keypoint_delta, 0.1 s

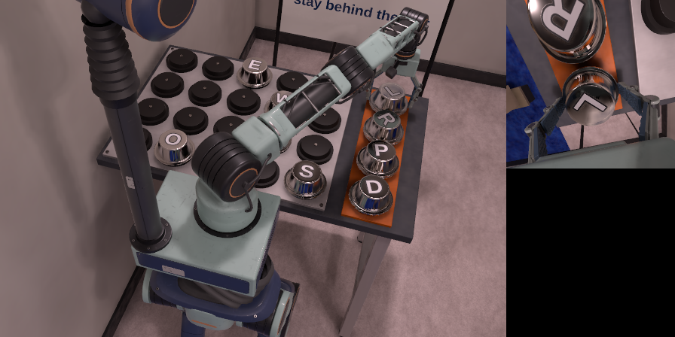R 447 1098 1192, 2 100 1, -96 1 28, 116. Base. Camera 1127, 2 77 64, 100 -3 0

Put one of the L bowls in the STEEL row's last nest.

R500497500492500502508500498 B500500500
